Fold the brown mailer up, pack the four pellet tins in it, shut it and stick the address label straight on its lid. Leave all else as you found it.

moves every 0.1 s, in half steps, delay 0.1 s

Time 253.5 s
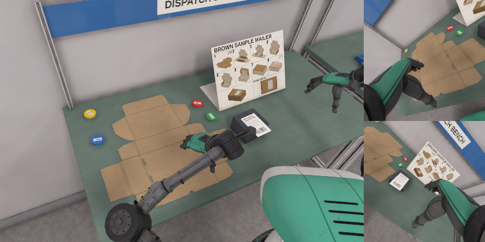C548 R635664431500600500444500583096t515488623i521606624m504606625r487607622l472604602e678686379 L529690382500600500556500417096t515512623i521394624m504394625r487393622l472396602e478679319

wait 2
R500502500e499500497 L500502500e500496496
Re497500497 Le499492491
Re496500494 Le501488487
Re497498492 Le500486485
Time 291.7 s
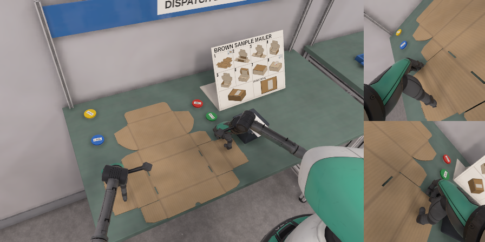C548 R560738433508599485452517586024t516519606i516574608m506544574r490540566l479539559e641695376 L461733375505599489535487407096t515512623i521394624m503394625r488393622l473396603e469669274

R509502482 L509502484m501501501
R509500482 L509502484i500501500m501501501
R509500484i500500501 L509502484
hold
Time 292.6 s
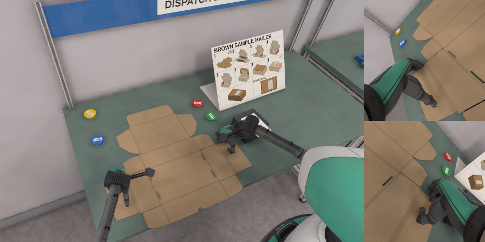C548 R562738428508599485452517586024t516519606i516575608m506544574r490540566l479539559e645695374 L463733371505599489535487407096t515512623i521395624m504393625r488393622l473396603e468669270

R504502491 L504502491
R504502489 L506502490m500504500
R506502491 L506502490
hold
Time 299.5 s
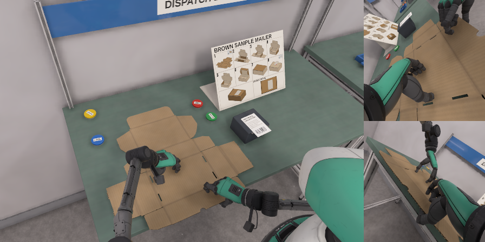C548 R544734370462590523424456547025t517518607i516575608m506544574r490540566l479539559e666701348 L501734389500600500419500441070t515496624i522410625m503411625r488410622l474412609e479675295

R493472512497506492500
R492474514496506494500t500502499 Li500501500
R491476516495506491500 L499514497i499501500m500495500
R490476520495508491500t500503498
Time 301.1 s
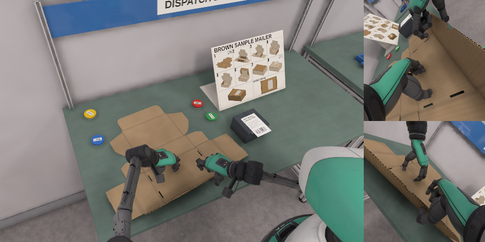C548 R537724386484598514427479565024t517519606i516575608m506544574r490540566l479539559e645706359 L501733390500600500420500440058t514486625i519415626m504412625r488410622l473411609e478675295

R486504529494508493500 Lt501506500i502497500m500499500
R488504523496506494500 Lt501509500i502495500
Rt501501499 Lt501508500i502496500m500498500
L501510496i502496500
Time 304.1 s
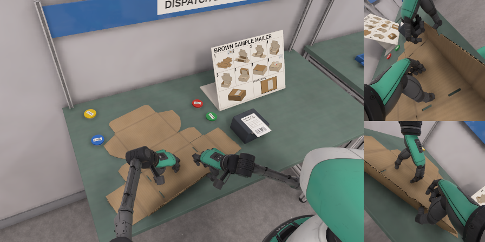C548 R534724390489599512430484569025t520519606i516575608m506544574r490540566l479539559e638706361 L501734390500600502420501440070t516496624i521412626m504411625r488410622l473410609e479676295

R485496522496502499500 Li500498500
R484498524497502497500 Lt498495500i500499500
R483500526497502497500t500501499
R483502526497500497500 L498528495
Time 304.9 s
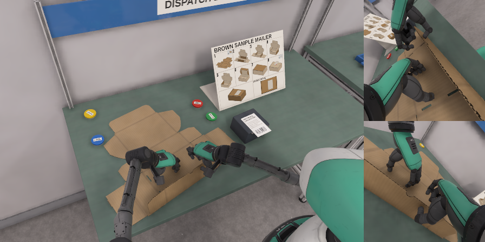C548 R529724398492599508431489571025t521519606i516575608m506544574r490540566l479539559e630705365 L501734390500600501420501440070t515496624i521411625m504410625r488410622l473410609e479676295

R487512523497502497500
R487512523t498501499e487492512
R488512519498500499500
R495508513498500499500t498501499 Lm501498502
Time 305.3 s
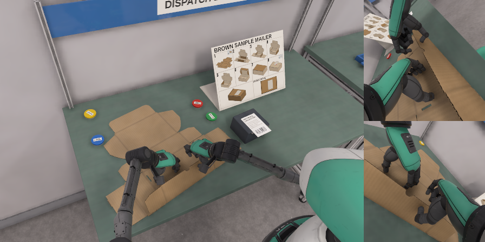C548 R527726401494600507431491572025t521519606i516575608m506544574r490540566l479539559e628704366 L501734390500600501420501440070t515496624i521411625m504410625r488410622l473410609e479676295

Li501500500
hold
R498504506
hold
Rt499500500 Lt498495500i499500500
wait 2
R503502497499502497500t498498500i500501500
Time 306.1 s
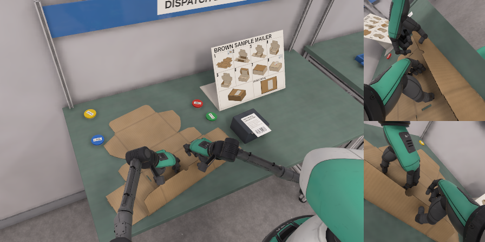C548 R527726401494600506431491572024t520519606i516575608m506544574r490540566l479539559e628703367 L501734390500600502420501440071t515496624i521411625m504411625r488410622l473410609e479676295

R508500490497502497500t497496501i500503500
R510498487t496496501
R511496489497502497500t497496501i500503500
R511496489497502497500t497496502i499502502 Lt498494500
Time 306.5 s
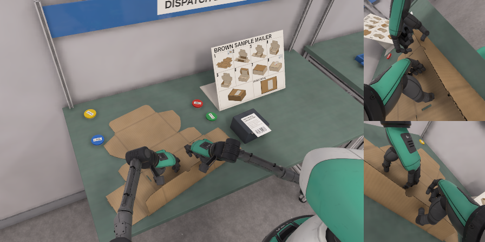C548 R529725399495600505432493573029t517516607i516577608m506544574r490540566l479539559e628704366 L501734390500600502420501440071t515496624i521411625m504411625r488410622l473410609e479676295

R509496488497502497500t497496502i499503503
R510496485497504497500t496491511i499506509
R511496483495504496500t497496506i499503503
R512498481495504496500t497493510i500506510 Lm501497501
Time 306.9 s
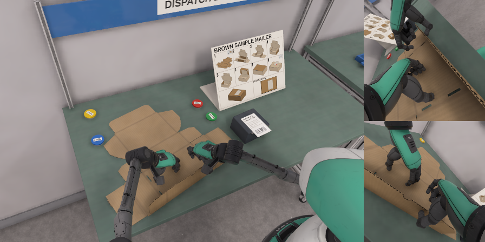C548 R532723395497600503434496575040t514508614i515583614m506544574r490540566l479539559e629705365 L501734390500600502420501440071t515496624i521411625m504411625r488410622l473410609e479676295

R512498481495504496500t499497505i500503506
R513498479495506496500t499496508i501504510
R512496481t501494505i501508506
R508498490i500507504
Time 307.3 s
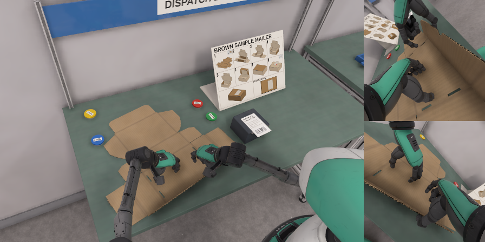C548 R534723390500600500436499577048t512502622i515588623m506544574r490540566l479539559e630705363 L501734390500600501420501440071t515496624i521411625m504410625r488410622l473410609e479676295

R503500499498502499500t504496501i500507501 Li501500500
Rt503498500
Lm500497502
Lt497494501
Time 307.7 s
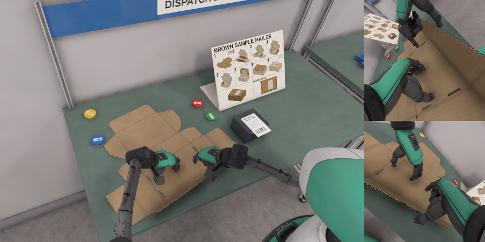C548 R535722389500600500437500578057t515498624i515597626m506544574r490540566l479539559e630706363 L501734390500600501420501440071t515496624i521410625m504410625r488410622l473410609e479676295

Li500501500
R498504506
Lm501497502
R496504505
hold
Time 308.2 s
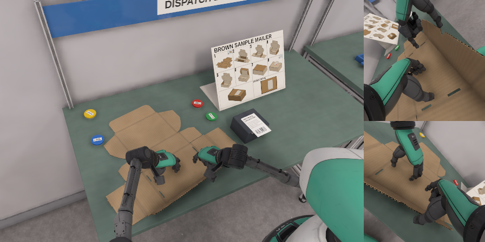C548 R535723390500600500437500578058t515497624i515597626m506544574r490540566l479539559e630706363 L501734390500600501420500440070t515496625i521411625m504411625r488410622l473410609e479676295

hold
Lt498494500
R501502503502498501500t500503500i500496500 L500524496t499496500i500502500m500502501r500503500l499500500
R504504501504496501500t500509501i500493501m500500499r500500499 L499516497t500491500i500506500m500503500
R507506499507494505500t500502500i500499500m500500501r500499500 L496508499t501478499i500512500m500507500r500505500l500503500
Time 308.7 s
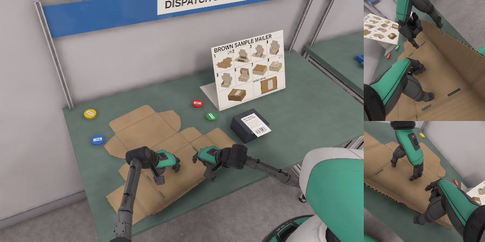C548 R535723390499600501436499577055t515499624i515595626m506544574r490540566l479539559e631706363 L501734390500600501420501440069t515496625i521412625m504411625r488411622l473411609e479676295

R509504499508494507500t500504499i500497499m500500501 L496500499t502464495i499518499m501511499
R510506497506496507500t500503496i500493491m500500501 L493498501497500501500t503464493i499518498m500514499
R507508499505498504500t500504496i500491491 L490498509498498499500t501481495i500509499m500508499l499498499
R505510498505498504500t499506491i500490485r500501500 L486498514498496499500t499523503i501488501m500497501r500502500l499499499
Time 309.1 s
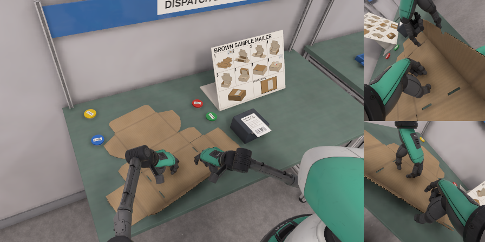C548 R537724389495600505434493575045t515505623i515586622m506543575r490540566l479539559e636706362 L500734390499600499420499440019t517461620i520432624m504422624r488415622l474417611e479675296

R500500500500500500500t500509486i500497492 L501500498500500500500t498531505i501483501m500492501r499500500l499496499
Rt500505491i500497493 Li500486501
Rt500505494i500499499 Lr500499500
Rt500508501i501491497m500500498r500500498l500500499
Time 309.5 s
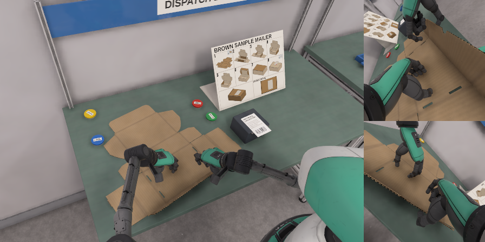C548 R537724389495600506434492574034t515513611i515580610m506543575r490540566l479539559e636706362 L499734390500600499420499440057t515488624i521416625m504416625r487416622l473416611e479675296

Rt501515499i503485495m500500497r500500497l500500497 Ll499497499
Rt501517498i502484494m500500497l501500497 Lt500501500
Rt501506499i501495498m500500497r500500497l501501497
Rt500488497i498513503m500500502r500500502l500500502 L499498502l500498499
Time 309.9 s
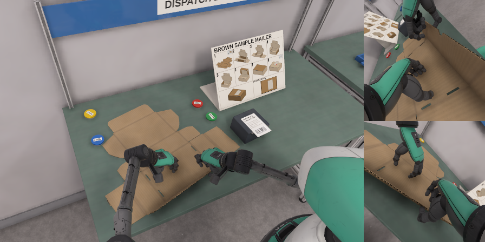C548 R537724389495600506434492574012t516527610i518565605m506544572r490540563l479539557e636706362 L499734390500600499420499440060t515490624i521416626m504416625r488415622l473415610e479675296

Rt500483498m500500502l500500502 L496492505500494500500l499497499
Rt499488498m500500503r500500502 L494488510503490499500
Rt499497500r500500502l500500502 L491492512l499496499
L490498513500498500500
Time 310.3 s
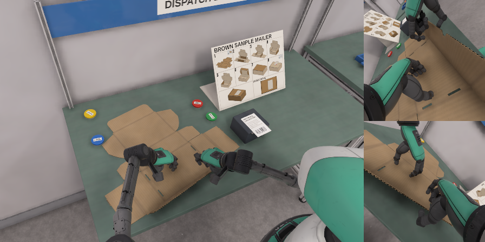C548 R537724389495600506434492574033t516512608i516579609m506543574r491540565l479539558e636706362 L498732392500600500422500437060t515491624i521416626m504416625r488415622l473416611e479675296

Rt500502500 L488500514
L488502513
L492510510
L496514505
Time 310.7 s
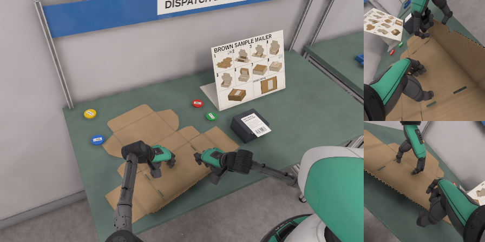C548 R537724390495600506434492574032t515514608i516579609m506543574r491540566l479539560e636706362 L496733394500600500423500437060t515491624i521416626m504416625r488415622l473414610e481675300

L497510501
hold
L500502500
hold
L500504500
L500508500
L500514500
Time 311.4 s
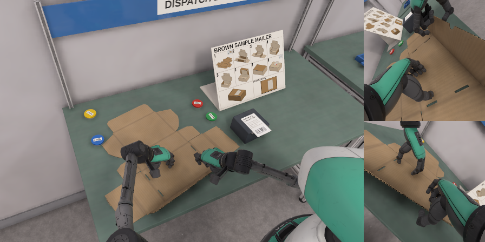C548 R537724389495600506434492574031t515515608i516579609m506543574r491540566l479539560e636706362 L496734395500600500423500437060t515491624i521416626m504416625r488415622l473414610e481675300

L500518500
L498522499
L498524499
hold
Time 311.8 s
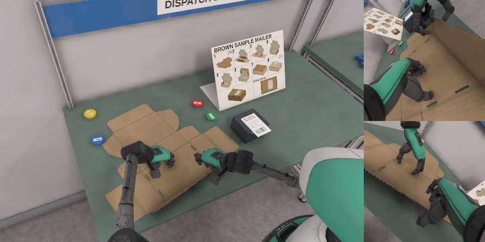C548 R537724389495600506434492574031t515515608i516579609m506543574r491540566l479539560e636706362 L496734395500600501423501437060t515492624i521417625m504417625r488415622l473414610e482675300

L499526497i500498500
Lt499498501m500498501
hold
hold
Lt499497500i500497500l500498499
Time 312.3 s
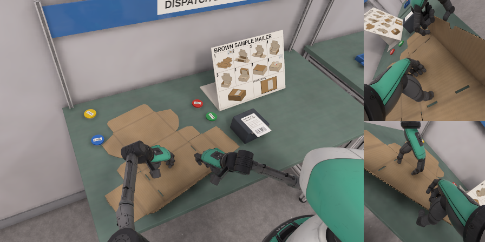C548 R537724389495600506434492574031t515515608i516579609m506543574r491540566l479539560e636706362 L496734395500600500423500437060t515492625i521417625m504417625r488415622l473414610e482675301

R497500503 Lm499497501
hold
Li500497500l499497499
R496504505 Li500497500
R490512515500498500500 Lt499497500
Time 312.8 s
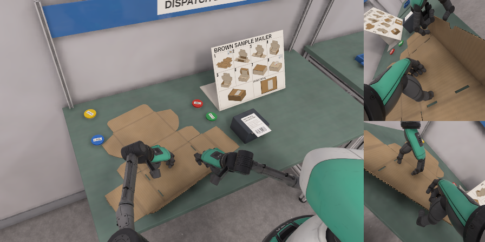C548 R537724389495600506434492574031t515515608i516579609m506543574r491540566l479539560e636706362 L496734395500600500423500437060t515491624i521416625m504416625r488415622l473416611e482675300

R481516525500496500500 Lm499497501
R481508527 L498526499
R481496525 Li500497500
R480490524498500499500 Lm500497501
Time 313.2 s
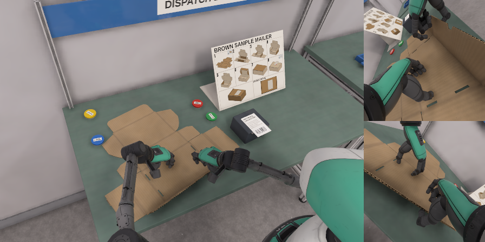C548 R534726393495600506432492573032t516514608i516579609m506543574r491540566l479539560e634705363 L496734395500600500423500437060t515491624i521416625m504416625r488415622l473416611e482675300

R480492524 Lt499497500
R480494524 Li500497500
R480496524 Lt499496500m499496502
R479498526498500499500
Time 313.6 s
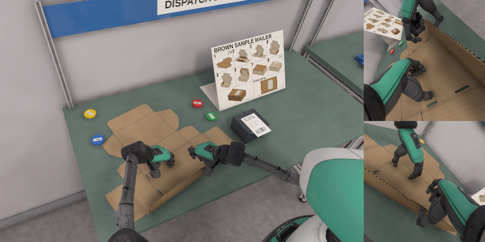C548 R531724397495600505432493573032t516514608i516579609m506543574r491540566l479539560e629704365 L496734395500600501423500437061t515491624i521416625m504416625r488415622l473416611e482675300

R479502526t500501500
R479506526499500497500
R479508526 Li500500501
R480510524498500499500 Li500502500
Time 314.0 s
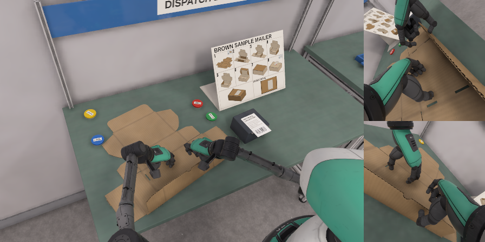C548 R527724401496600504432494573032t516514609i516579609m506543574r491540566l479539560e625703367 L496734395500600501423500437062t515491624i521413625m504416625r488415622l473416611e482675300

R480512524498500499500
R480516524 Li500503500
R481518525 Lt499495500
R483522521498500499500 Lm499495501
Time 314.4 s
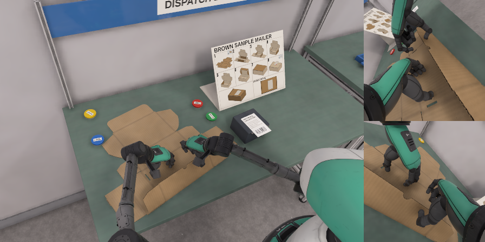C548 R524726405497600504432495573032t516514609i516579609m506543574r491540566l479539560e621702368 L496734395500600501423501437061t515491624i521415625m504416625r488415622l473416611e482675300

R484524519t499502499
R485526520498500499500 Lm500495501
R485530520499500497500
Rt501503500
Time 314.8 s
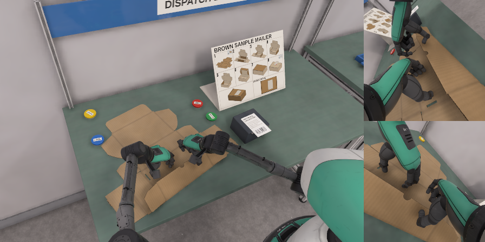C548 R521729408497600502432497573033t515513608i516579609m506543574r491540566l479539560e618701368 L496734395500600501423501436061t514490624i520415625m503415625r488415622l473416611e482675300

L501528498i501502500
R494520509 Lm502497502
L501530498m502498502
Rt502504500
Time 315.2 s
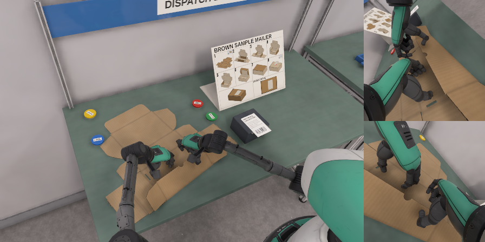C548 R521729409498600502432497573033t514513608i516579609m506543574r491540566l479539560e618701369 L496734395500600502423501436060t514490624i521416625m503414625r488415622l473416610e482675300

Lt501497501m502498501
hold
Rt502504501
Lt502497500m502499501
Rt502505501
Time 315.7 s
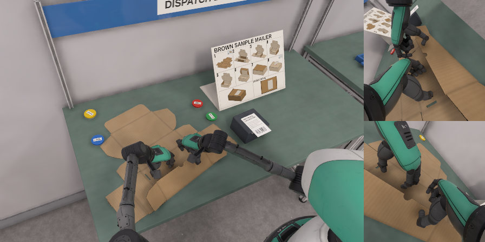C548 R521729409498600502432497573033t515513608i516579609m506543574r491540566l479539560e618701369 L496734395499600501423500436060t514491624i521417625m504414625r488415622l473415610e482675300

R495518507 Lt503497500
R499510502500502500500t503505501 Ll499498499
R505502498500504500500 Li500499500m501500501l499497499
R511492489t503505501
R516486483
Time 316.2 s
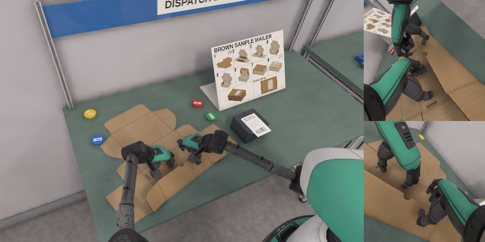C548 R522728408499600502433497574030t516516608i516579609m506543574r491540566l479539560e619702368 L496734395500600501423501436060t515491624i522417625m505415625r488415622l473416611e482675300

R518484477 L498528495t502496500
R520486476t501501500 Lm500500501
R521490474500500500500 Li499498500
R524494473t499496505i499503505
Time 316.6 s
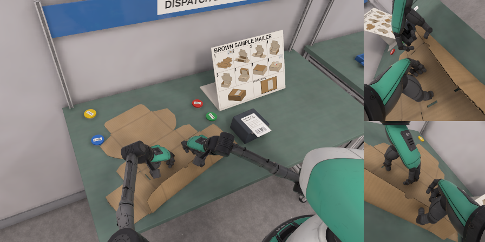C548 R526724402498600503433497574028t517518609i516579609m506543574r491540566l479539560e623703367 L496734395500600501423501437060t515491624i521416625m505415625r488415622l473416611e482675300

R522496472498502499500t499491510i500504508
R520496471495504496500t498494506i499503504e517504496 Lm499501501
R520496471495506496500t497492507i500506509
R519498475495504496500t499492507i500508510
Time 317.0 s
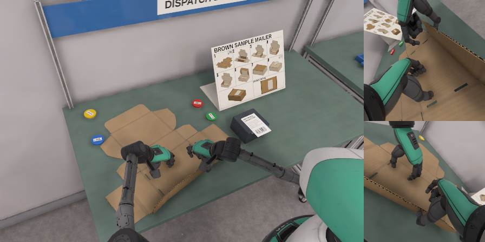C548 R531723396499600501435498576039t515510617i515584616m506543574r491540566l479539560e627704365 L496734395500600501423501437061t515491624i521416625m505414625r488415622l473416611e482675300

R510500485497502497500t500493507 Lm499502501
Lt503497501
Rt501499502i500500501
hold
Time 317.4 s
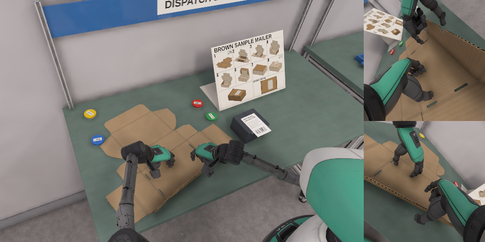C548 R533723393500600500436500577049t515503624i515591625m506543574r491540566l479539560e628705365 L496734395500600501422501437061t515491624i521415625m504415625r488415622l473416611e482675300

R499500504t500498500i500502500 L498524495t503498501i501498500m499500501r500498500l500499499
R500494504500498500500t499498500 L496510494
R503486503500494500500t499497500i500502500 L496492494t503500500i501497500m499498501r500497500l500495499
R505480504500494500500 L495476496i500499500l499492498
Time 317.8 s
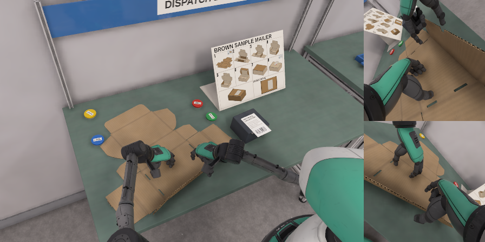C548 R533722394500600500435500576052t515501625i515593625m506543574r491540566l479539560e628704365 L496734395500600500422500437061t517490625i521413625m503414626r488413622l474418611e481675300

R506478500500494500500t500497500i500503500 L491462494t499506499i500497500m500496499r500496500l499490497
R502482494 L474460483503496497500t498506499
R496488488t500496500i500504500 L457464472505494493500m501498499r500498500l500497499
R489488485i500502500 L446470468506494491500t499506500i500496500m501496500r500496500l499495498
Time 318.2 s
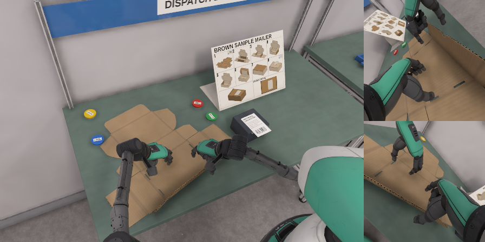C548 R534718393500600500433500574057t515497625i515597625m506543574r491540566l479539560e628704366 L491726392502600502424503435070t516495624i521411625m503410625r488410622l473410609e477673295

R487488484t500497500i500503500 L444472467506494491500t499503500i500498500m501498500r500498500l499496499
R489488485t500498500 L447474466506494491500t499506500i500494500m500494500r500494500l499494497
R491490486t500497500i500503500 L449472467505494493500t500502500i500497500m500497500r500498500l500496499
R489488485 L449470467505494493500t500506500i499493500m500493500r500493500l500494497e482486465
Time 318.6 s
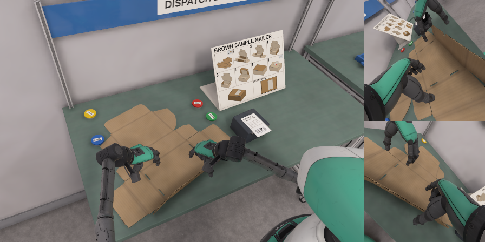C548 R531715390500600500433500574063t515494625i515600625m506543574r491540566l479539560e625704366 L480720385507600506427510432081t515501624i522405625m504405625r488405622l472405607e473672287

R488488482t500497500i500502500 L449474467505494493500t500502500i499498500m500497500r500497500l501499500
R482492480 L448486458505496493500t500505500i500495500m500495500r500494500l500497499
R477498476i500502500 L448500451505500493500i500498500r500497500l500498499
R474500474 L448506447505502493500t500504500i500496500m500496500r500496500l500496498
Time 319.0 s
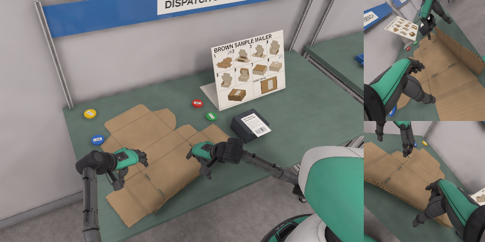C548 R528714386500600500433500574066t515491623i515601625m506543574r491540566l479539560e620704365 L469717377512599510430516431091t515506624i521400625m504400625r488399622l472401605e470671279

R474498474t500499500i500503499 L447506449505500493500t500503500
R474498474 L445504448504500495500t500503500i500497500m500497500r500497500l499496498
R474498472e477498499 L447504449504500495500t500503499i500498499m500497500r500497500l499497498
R476500473t500498500e481490510 L448506447504502495500m500497500
